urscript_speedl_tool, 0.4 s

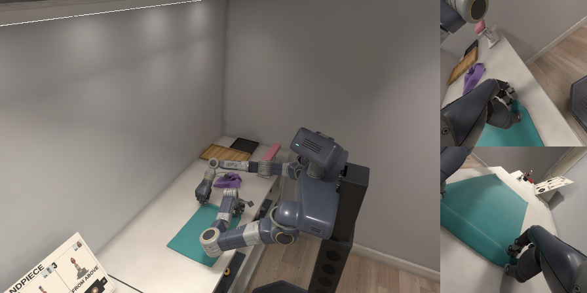R -61 1161 1314, -4 100 -6, -47 -7 -88, 15, tips 14 19 124, 24 49 125, 6 49 126, -10 40 66, -21 39 59. L 129 1163 1224, -3 100 -6, -41 -6 -91, 21, tips 15 -30 125, 24 -80 125, 7 -52 127, -10 -40 66, -21 -39 60. Base. Camera 1179, 1 51 86, 100 -2 0

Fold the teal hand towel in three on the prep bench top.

speedl(in_tool([0.000, 0.000, 0.000, 0.00, 0.00, 0.00]), a=5) # right
rq_move(255) # right
set_thumb([0.001, 0.019, -0.004]) # right
set_index([-0.002, -0.004, -0.003]) # right
set_middle([0.001, -0.012, -0.004]) # right
set_ring([0.000, 0.000, -0.011]) # right
set_little([0.002, 0.000, -0.006]) # right
speedl(in_tool([0.000, 0.000, 0.000, 0.00, 0.00, 0.00]), a=5) # left
rq_move(251) # left
set_thumb([0.004, -0.026, -0.009]) # left
set_index([-0.003, 0.014, 0.000]) # left
set_middle([-0.002, 0.006, -0.006]) # left
set_ring([0.000, 0.000, -0.009]) # left
set_little([0.002, -0.001, -0.008]) # left
set_base([0.000, 0.000, 0.000])
